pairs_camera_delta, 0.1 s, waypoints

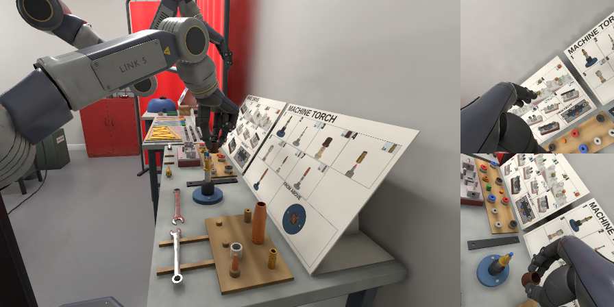R -40 -28 533, -4 95 32, 53 -25 81, 15, tips 16 30 124, 24 59 125, 6 60 125, -10 43 56, -22 42 51. L -62 -311 759, -4 95 32, -97 4 -23, 96, tips 15 12 123, 21 -106 124, 4 -106 125, -13 -107 122, -28 -104 102. Base. Camera 328, 4 -95 -32

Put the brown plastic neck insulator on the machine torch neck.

R: position x=-7 y=-10 z=+18 rotation rx=-0.2 ry=+6.4 rz=+2.2 grip=-14 thumb thumb_x=+1 thumb_y=+12 thumb_z=-3 index index_x=-1 index_y=-7 index_z=-2 middle middle_x=+0 middle_y=-6 middle_z=-2 ring ring_x=+0 ring_y=+0 ring_z=+0 little little_x=+0 little_y=+0 little_z=+0 | L: position x=+0 y=+0 z=+0 rotation rx=+0.0 ry=+0.0 rz=-0.1 | base forward=+1 left=+0 turn_left=+0.0
